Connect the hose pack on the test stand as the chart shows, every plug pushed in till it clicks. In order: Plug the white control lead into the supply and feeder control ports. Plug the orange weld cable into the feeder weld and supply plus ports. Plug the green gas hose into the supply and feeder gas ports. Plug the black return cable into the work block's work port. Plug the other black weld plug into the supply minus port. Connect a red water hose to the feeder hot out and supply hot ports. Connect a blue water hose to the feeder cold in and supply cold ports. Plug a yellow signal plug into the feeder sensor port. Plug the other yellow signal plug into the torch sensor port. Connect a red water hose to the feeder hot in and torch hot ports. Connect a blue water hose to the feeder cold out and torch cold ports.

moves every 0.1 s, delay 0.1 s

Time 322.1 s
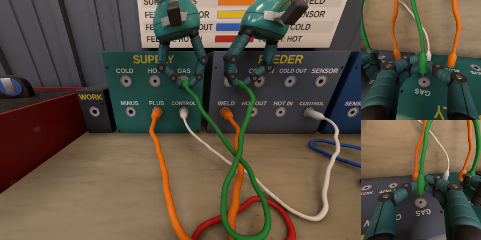C522 R535510329478597511403479492010t500486644i512514646m488513646e602447272 L505511330522597511403521508011t500518643i512490646m488491646e426456287 E500523

Lt500481492i500517492m500517492
hold
L500500501
R500498503498500500500 L499499504499500500500
R500497507497500500500 L498498507498500500500
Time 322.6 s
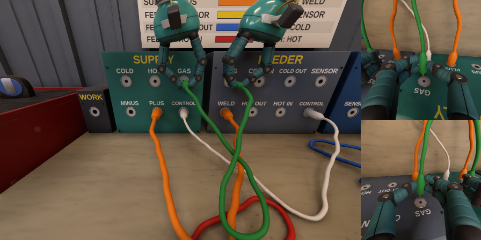C522 R535510330478597511403479492010t500486644i512514646m488513646e602447273 L504511331522597512403521508011t500519643i512489646m488491646e426457287 E500523

R499498508 L498499508498501500500
R500499507 L499500508
R500500507 L500500507
R500500506 L500500506
R500500505 L500500505
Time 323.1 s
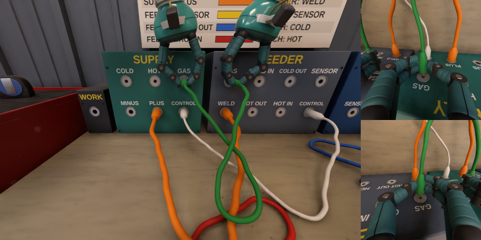C522 R535509334478597509403479492010t500486644i512514646m488513646e599448275 L504510335522597510403521509011t500519643i512489646m488491646e429457288 E500523

R500500505 L500500505
R500500503
Lt500478490i500518491m500518492
Lt500475488i500521489m500520490
R500500501 Lt500472486i500523488m500522489
R500500502t500525486i500478489m500480490 L500500502t500471485i500524487m500523488
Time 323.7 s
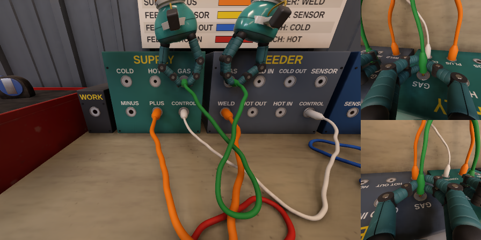C522 R535509335478597509403479492011t500486644i512514646m488513646e598449276 L504510336522597510403521508011t500519643i512489646m488491646e430458288 E500523

R500500505t500528485i500475488m500477489 L500500505
R500500508t500529483i500474487m500476488 L500500508
R500500510 L500500510
R500500510 L500501510
R500500511e494498503 L500501511
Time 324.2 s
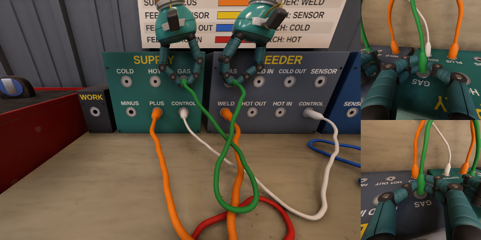C522 R535509337479597508403479492010t500486644i512514646m488512646e596449277 L504510338522597509403521508011t500518643i512489646m488491646e431458288 E500523

R500500513 L500501513
R500500513 L500501513
hold
Li500523488m500525487
hold
R500500508 L500501508
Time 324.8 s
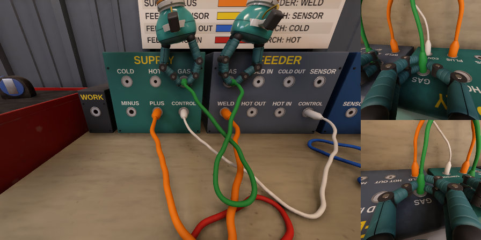C522 R535509339479597508402479492010t500486644i512514646m488512646e594449279 L504510340521597509403521509011t500518643i512490646m488492646e433458289 E500523

R500500504 L500501504
R500500499t500523488i500481491m500481491 L500501499t500478490i500518492m500519491
Rt500508497i500493498m500493498 Lt500492497i500506497m500507497
Rt500499500i500501500m500501500 Lt500501500i500499500m500499500
R500499501t500498500i500502500m500502500 L500500501t500502500i500498500m500498500
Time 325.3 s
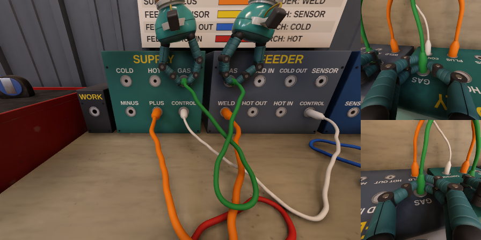C522 R535509338478597509403479492011t500485644i512515646m488513646e596448277 L504510339522597510403521508012t500519644i512489646m488491646e431458288 E500523

R500498501t500501500i500500499m500500499 L500498500t500500499i500500499m500500499
R500491498t500500499i500500499m500500499 L500490498t500501500i500499500m500499500
R500483494500498500500t500494500i500506500m500507500 L498482494t500506501i500491500m500492500e496487497
R500478486500492499500t500483501i500515501m500517501 L490477486t500509502i500488501m500486501
R501478479501484498500t500475502i500523501m500525501 L478477480501500502500t500506501
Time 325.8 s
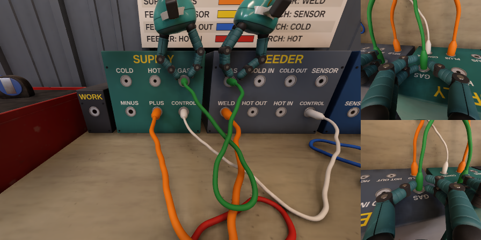C522 R535504336478597508403479490019t500481644i512518646m488517646e596447276 L503505337522597510403521509021t500523644i512484646m488486646e431456287 E500523

R500488474502474497500t500472501i500527500m500528500 L462484475501501503500t500501501
R500496471503465496500t500471500i500529500m500529500e510496493 L450491471502502504500i500497500m500496500
R501500468503461496500i500522500m500522500e511498492 L444496469502502504500e445491477
R501499467504460497500e512499492 L444495469502502504500e447491472
R501499467505460498500e513500491 L444494468501502504500e450492469
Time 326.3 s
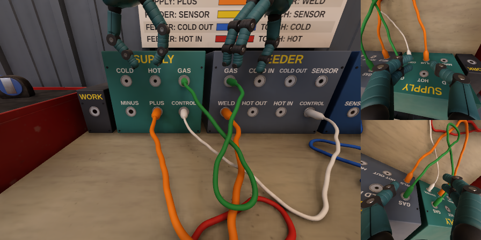C522 R536499321482598502423487437094t500443646i512555647m488555647e602444272 L480498323516598514402515512034t500526645i512475646m488475647e408449280 E500523

R501502467505460498500e513502492 L444497468501502505500e453495465
R501501468505460499500e513502491 L443496469502502505500e455494460
R501499467504462500500e513501490 L443494469502502505500
R501501466503467501500e513502490 L444496468501502504500
R501500468503472501500e512500489 L446495469501502504500
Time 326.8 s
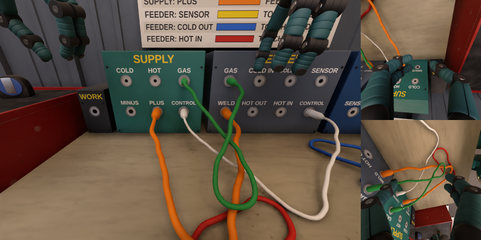C522 R536499303483599499485497401099t500441645i512557647m488558647e609444267 L449495306509598517401507516034t500526645i512475646m488475647e382445259 E500523

R501500473502481501500 L452496473501502504500
R501500480501490501500 L460497477501501504500
R501501490500496500500 L470498483501501503500
R500500497 L479498489
L489499495
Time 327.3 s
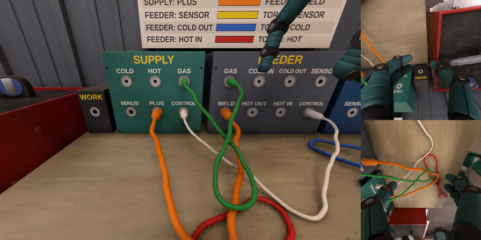C522 R536500292483599498510500400099t500441645i512557647m488558647e613444262 L427494294505598521402501519034t500526645i512475646m488475647e368444235 E500523

hold
hold
hold
hold
B500498500
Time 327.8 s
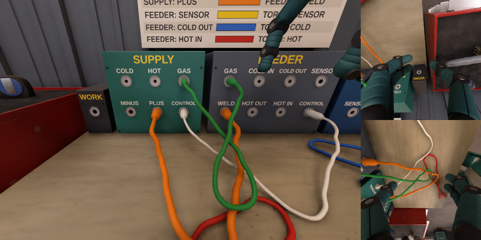C522 R536500292483599498510500400099t500441645i512557647m488558647e613444262 L425493293504598520402501519034t500526645i512475646m488475647e367444231 E500523

B501496500
L501500500 B501493500
B502490500
B502486500
B503484500
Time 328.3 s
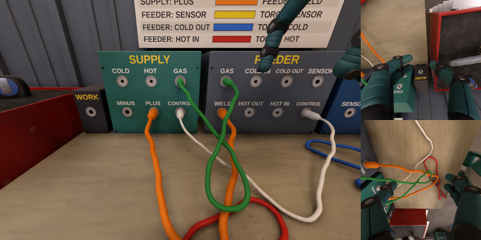C522 R536500292483599498509500400099t500441645i512557647m488558647e613444262 L426493293504598520402501519034t500526645i512475646m488475647e367444231 E500523

B503481500
B504479500
B504476500
B505474500
B505471499
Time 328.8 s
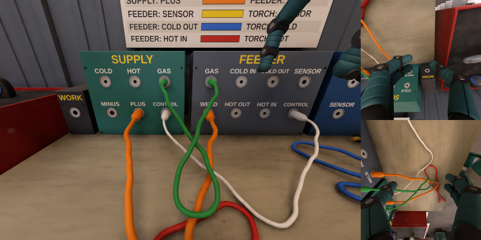C522 R536500292483599498509500400099t500441645i512557647m488558647e612444262 L426494293504598520402501519034t500526645i512475646m488475647e366444231 E500523

B505469499
B506468500
B506466500
B506465500
B506463500
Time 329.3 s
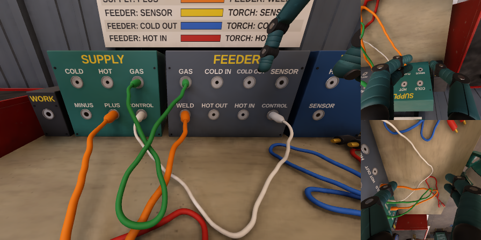C522 R536500292483599498509500400099t500441645i512557647m488558647e611444262 L426494293504598520402501519034t500526645i512475646m488475647e366444231 E500523

B507462500
B507461500
B507461500
B507461499
B507460499
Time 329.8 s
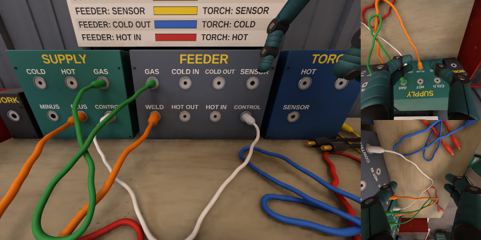C522 R536500292483599498509500400099t500441645i512557647m488558647e611444262 L426493293504598520402501519034t500526645i512475646m488475647e365444231 E500523

B507460500
B507461500
B507461500
B507462500
B507463500
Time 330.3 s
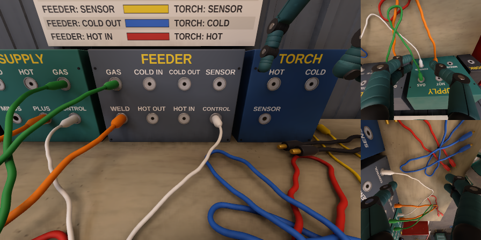C522 R536500292483599498509500400099t500441645i512557647m488558647e611444262 L426493293504598520402501519034t500526645i512475646m488475647e365444231 E500523

B506464499
B506465500
B506467500
B505469500
B505471499
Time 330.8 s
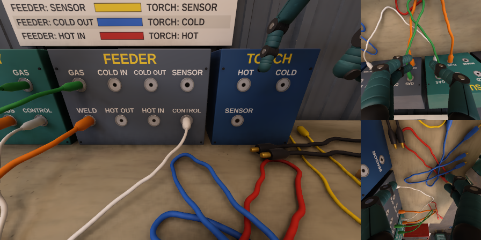C522 R536500292483599498509500400099t500441645i512557647m488558647e611444262 L426493293504598520402500519034t500526645i512475646m488475647e365444231 E500523

B505473500
B505475500
B504477500
B503480500
B503483500
